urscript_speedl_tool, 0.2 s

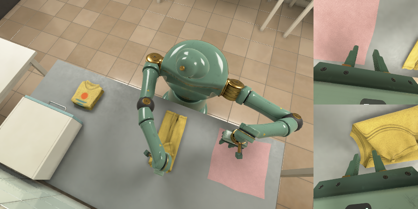R 8 1021 76, 1 100 0, 32 -1 95, 34. L 346 960 177, -11 99 -4, -92 -9 38, 40. Base. Camera 1060, -2 92 39, 100 2 0

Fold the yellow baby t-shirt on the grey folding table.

speedl(in_tool([0.005, -0.010, 0.028, 0.00, 0.00, 0.02]), a=5) # right
rq_move(186) # right
speedl(in_tool([0.000, 0.000, 0.000, 0.00, 0.00, 0.00]), a=5) # left
rq_move(163) # left
set_base([0.000, 0.000, 0.00])
